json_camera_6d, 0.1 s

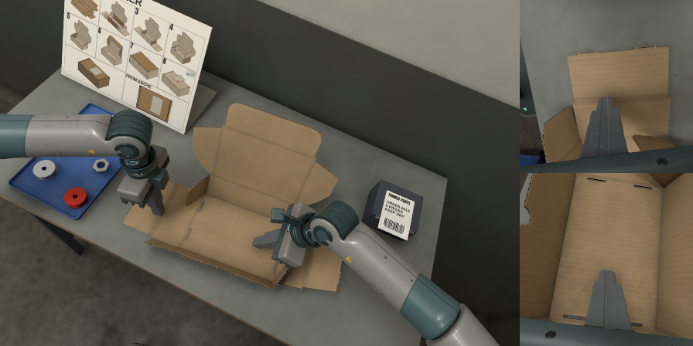R -2 170 818, -53 29 80, 32 -80 51, 0. L -243 88 807, -5 60 80, 25 -77 59, 0. Camera 806, 14 -49 -86
{"right": {"position": [-0.002, 0.170, 0.818], "rotation": [-0.787, -0.521, -0.331, 0.318, -0.801, 0.506], "gripper": 0.000}, "left": {"position": [-0.243, 0.088, 0.807], "rotation": [-0.966, -0.231, 0.114, 0.253, -0.767, 0.590], "gripper": 0.000}}

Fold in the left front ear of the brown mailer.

{"right": {"position": [-0.004, 0.176, 0.830], "rotation": [-0.789, -0.520, -0.326, 0.319, -0.801, 0.507], "gripper": 0.000}, "left": {"position": [-0.267, 0.113, 0.790], "rotation": [-0.953, -0.285, 0.100, 0.287, -0.749, 0.597], "gripper": 0.000}}
